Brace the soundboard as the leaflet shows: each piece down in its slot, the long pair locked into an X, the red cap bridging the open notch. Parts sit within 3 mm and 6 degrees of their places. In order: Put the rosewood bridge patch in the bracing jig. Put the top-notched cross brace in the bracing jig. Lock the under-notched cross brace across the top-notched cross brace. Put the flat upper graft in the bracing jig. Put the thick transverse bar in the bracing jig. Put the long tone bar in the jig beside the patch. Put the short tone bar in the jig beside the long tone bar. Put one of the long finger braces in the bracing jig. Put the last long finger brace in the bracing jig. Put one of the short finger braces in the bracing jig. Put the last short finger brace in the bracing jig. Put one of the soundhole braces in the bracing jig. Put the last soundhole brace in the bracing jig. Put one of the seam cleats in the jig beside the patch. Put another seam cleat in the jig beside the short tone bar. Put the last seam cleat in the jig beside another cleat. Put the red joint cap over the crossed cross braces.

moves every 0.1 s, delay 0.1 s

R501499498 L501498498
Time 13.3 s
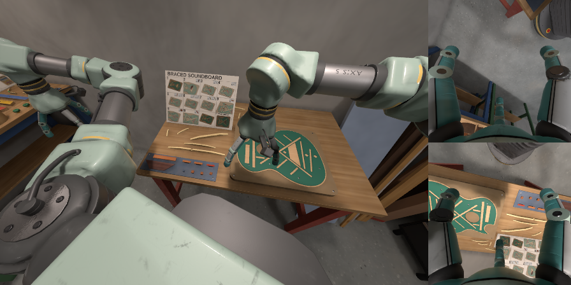C550 R529592320500600500411500546142t500418647i571541647m429541647e594532292 L370597354500600500589500454142t500582647i571459647m429459647e438553353 E528550

R501501498 L501501498
R500507498e499509501 L500507498e500510500
R500516498e499518501 L500515498e500519500
R500525499e499527501 L500525498e500528500
R500531499e499531501 L501530499e500534500
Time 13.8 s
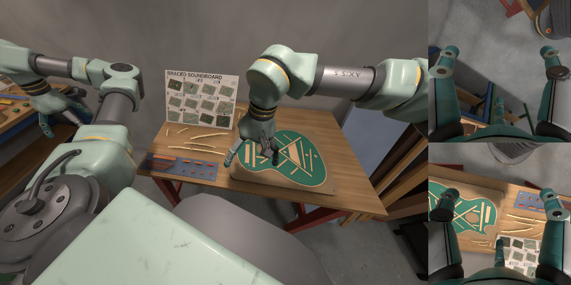C550 R529593320500600500411500546142t500418647i571541647m429541647e594532292 L370598354500600500589500454142t500582647i571459647m429459647e438554353 E528550

R500530499e499531501 L501530499e500534500
R501529498e499530501 L501528499e500532500
R501525498e499528501 L500525498e500529500
R501524498e499527501 L500523498e500527500
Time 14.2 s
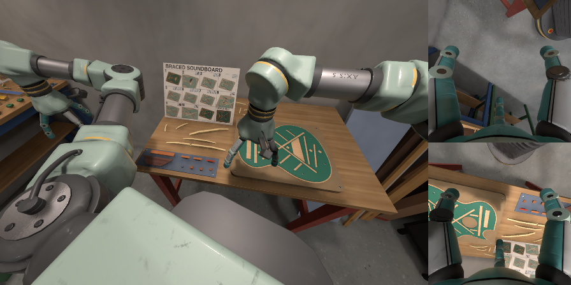C550 R529594320500600500411500546142t500418647i571541647m429541647e594533292 L370599354500600500589500454142t500582647i571459647m429459647e438555353 E528550

R500522498e499525501 L500522498e500526500
R500522498e499524501 L501521499e500525500
R500519499e499522500 L501519499e500523500
R500514499e498518499 L501513499e500518500
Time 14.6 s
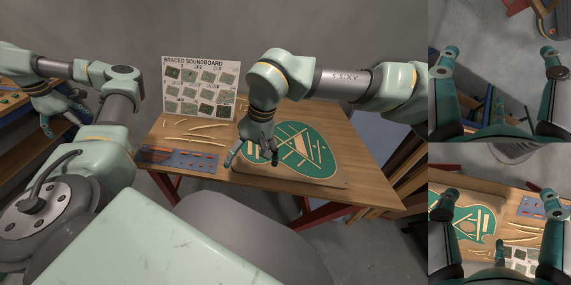C550 R529594320500600500411500546142t500418647i571541647m429541647e594533292 L370599354500600500589500454142t500582647i571459647m429459647e438555353 E528550

hold
hold
hold
L500499498
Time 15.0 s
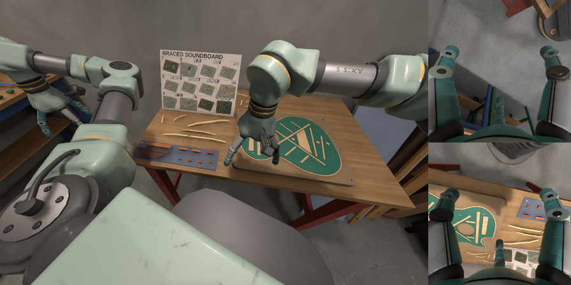C550 R529591321500600500411500546142t500418647i571541647m429541647e594531292 L370596354500600500589500454142t500582647i571459647m429459647e438552353 E528550

hold
hold
R513498490500498500500
R528496480500496500500
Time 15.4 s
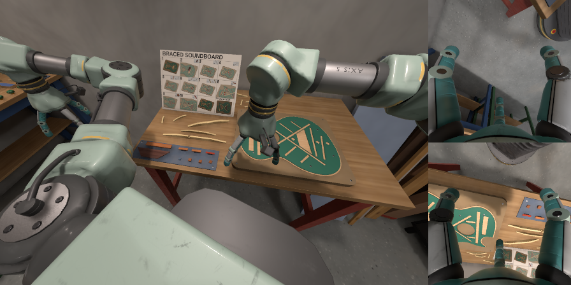C550 R529591321500600500411500546142t500418647i571541647m429541647e594531292 L370596354500600500589500454142t500582647i571459647m429459647e438553353 E528550

R545492469500495500500
R555490461500493500500
R561489456500492500500
R563490454500492500500
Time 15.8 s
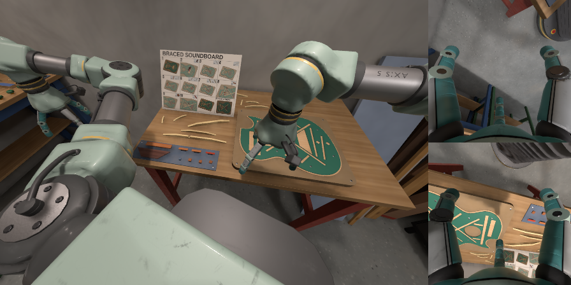C550 R541589313500600500409500541142t500418647i571541647m429541647e606530284 L370597354500600500589500454142t500582647i571459647m429459647e438553353 E528550

R562490454500492500500
R561490454500492500500
R561490455500491500500
R562490455499491500500
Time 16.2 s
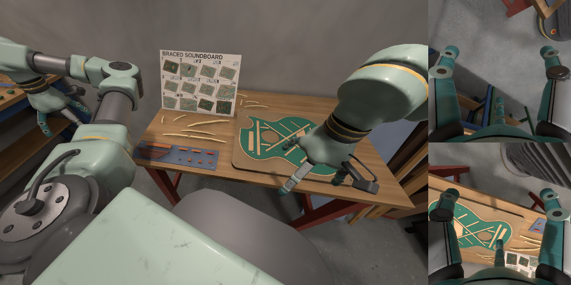C550 R562586298499600501405499533142t500418647i571541647m429541647e624528265 L370597354500600500589500454142t500582647i571459647m429459647e438553353 E528550

R562488455499492499500
R562486455499492499500
R561486454500492499500
R560489455500492500500
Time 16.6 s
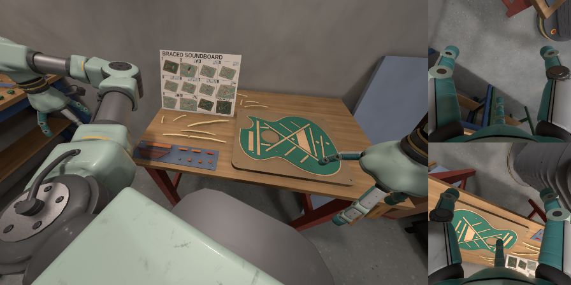C550 R583582284499600500403499523142t500418647i571541647m429541647e637528239 L370597354500600500589500454142t500582647i571459647m429459647e437553353 E528550

R554491460500493500500
R545493468499494500500
R529495480
R514497490e500498485
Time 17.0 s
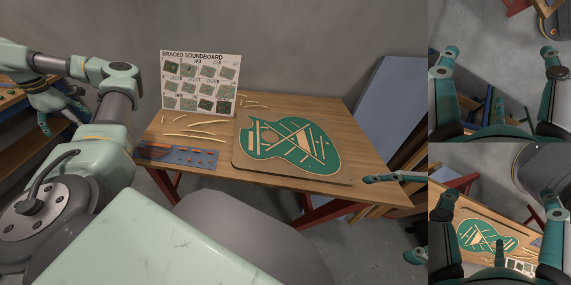C550 R601579271499600501401499515142t500418647i571541647m429541647e642532214 L370596354500600500589500454142t500582647i571459647m429459647e437553353 E528550

R504498497500499499500e500497496
hold
hold
hold
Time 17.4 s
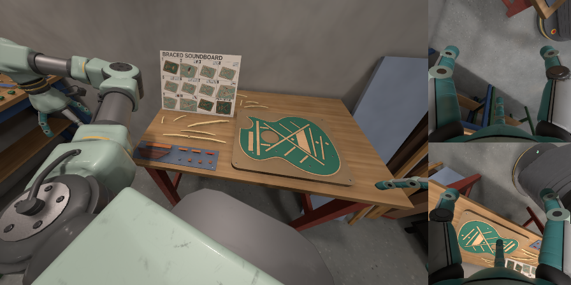C550 R605579268499600500401499513142t500418647i571541647m429541647e642532209 L370597355500600500589500454142t500582647i571459647m429459647e437554353 E528550

hold
R500499498
R500498498
hold
R500498498
hold
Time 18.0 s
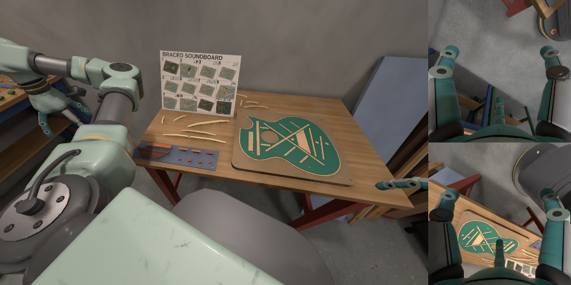C550 R605579268500600500401499513142t500418647i571541647m429541647e642532209 L370597354500600500589500454142t500582647i571459647m429459647e437554353 E528550

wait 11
L499498498500500501500
L498497498499500502500
L497495497498500503500
L496493496497500505500
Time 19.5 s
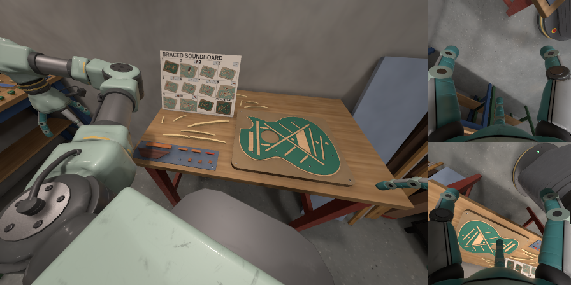C550 R605579268499600500401499513142t500418647i571541647m429541647e642532209 L369597354499600499589501454142t500582647i571459647m429459647e437554353 E528550

L494491495497499507500
L493488495496499508500
L492486495495499510500
L491484495493500512500
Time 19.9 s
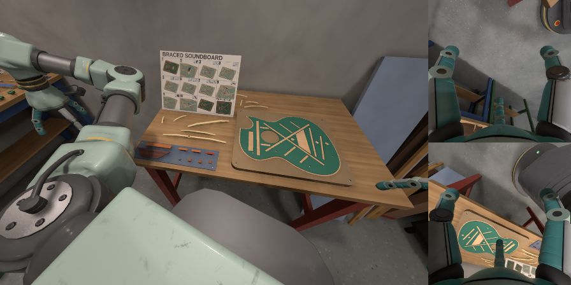C550 R605579268499600500401499513142t500418647i571541647m429541647e642532209 L367594353491599495589506454142t500582647i571459647m429459647e438556353 E528550

L491481495493500514500
L491479496492500515500
L492476498492500516500e506522499
L493474499491500518500
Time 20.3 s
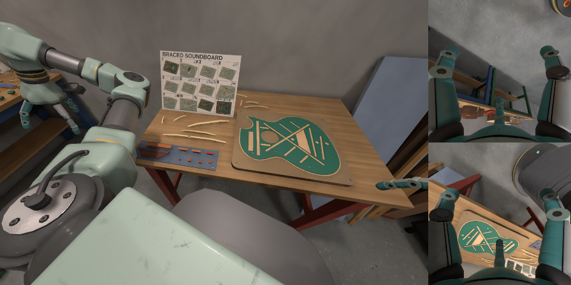C550 R605579268499600500401499513142t500418647i571541647m429541647e642532209 L364588352475596487587516453142t500582647i571459647m429459647e440560354 E528550

L495472501490500520500
L498470503490501522500
L501468506489502523500
L505466509489503524500e508531495
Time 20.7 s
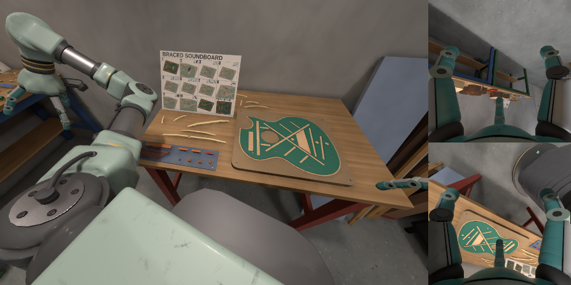C550 R605579268500600500401499513142t500418647i571541647m429541647e642532209 L361579352454586476581530450142t500582647i571459647m429459647e442568353 E528550

L510465513489504525500e507534493
L515466516489505527500
L521468521488506528500
L528471525488507529500
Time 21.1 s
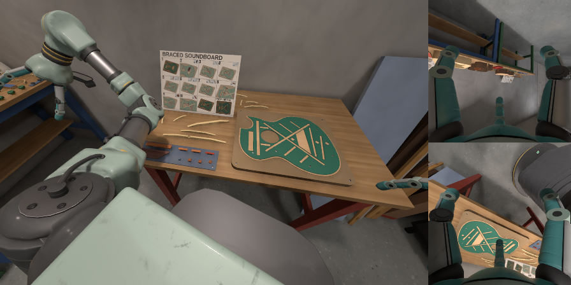C550 R605579268499600500401499513142t500418647i571541647m429541647e642532209 L364567357430565469568545442142t500582647i571459647m429459647e445578351 E528550

L534474528488509530500e508540485
L541479531488511530500e505542482
L547484533488513530500e502543479
L550490533487514530500e498542477
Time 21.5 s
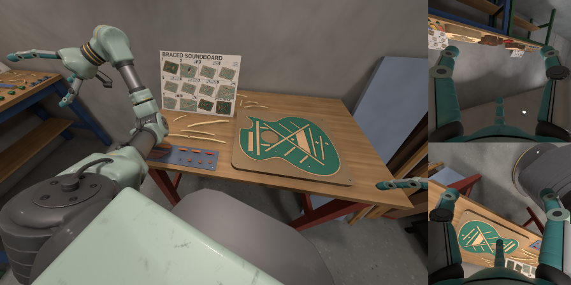C550 R605579268499600500401499513142t500418647i571541647m429541647e642532209 L375558367410532471543555429142t500582647i571459647m429459647e447592347 E528550

L548493531484514530500e488539476
L541494527481514530500e474533475
L532493523476512530500e458525474
L525494520472510531500e445516473
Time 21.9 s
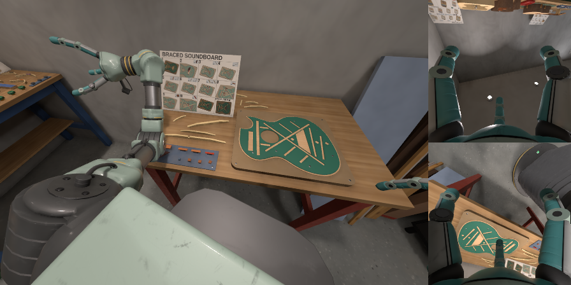C550 R605579268499600500401499513142t500418647i571541647m429541647e641532209 L390554378401494484511549414142t500582647i571459647m429459647e444605339 E528550

L521497518468507532500e436507472
L520503518463504534500e432498472
L523508517458500536500e432490472
R500499499 L529510516453495540500e436482473
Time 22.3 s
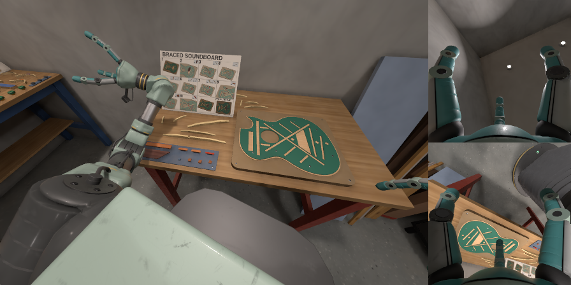C550 R605579268499600500401499513142t500418647i571541647m429541647e642532209 L399552385411455502492513401142t500582647i571459647m429459647e424609329 E528550

L536509513451489545500e443477477
L545506510453482550500e453473482
L557500504460474556500e463473488
L578489496474467566500e473471496
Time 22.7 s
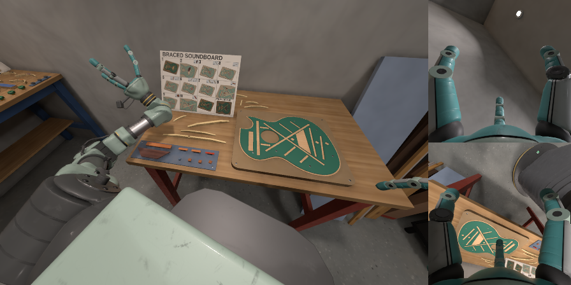C550 R605579268499600500401499513142t500418647i571541647m429541647e642532209 L412554391442423526514459410142t500582647i571459647m429459647e404602321 E528550

L600481485492463575500e483473504
L614482477510463577500e492475510
L616493473524465575500e499479513
L611511475533466570500e503481515
